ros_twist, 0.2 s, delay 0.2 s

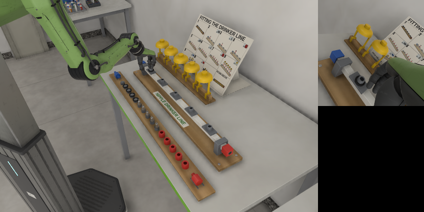R 508 -250 125, 0 0 -100, 97 -25 0, 38, tips 15 20 124, 23 74 125, 6 73 125, -10 40 66. Base. Camera -457 -821 786, 68 37 -63, 43 -90 -7

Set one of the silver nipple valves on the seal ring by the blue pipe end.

twist: {linear: {x: -0.187, y: -0.033, z: -0.014}, angular: {x: -0.01, y: 0.03, z: -0.06}}
gripper: {position: 0.038}
thumb: {thumb_x: 0.000, thumb_y: 0.000, thumb_z: 0.000}
index: {index_x: 0.000, index_y: 0.000, index_z: 0.000}
middle: {middle_x: 0.000, middle_y: 0.000, middle_z: 0.000}
ring: {ring_x: 0.000, ring_y: 0.000, ring_z: 0.000}
cmd_vel: {linear: {x: 0.000, y: 0.000}, angular: {z: 0.00}}
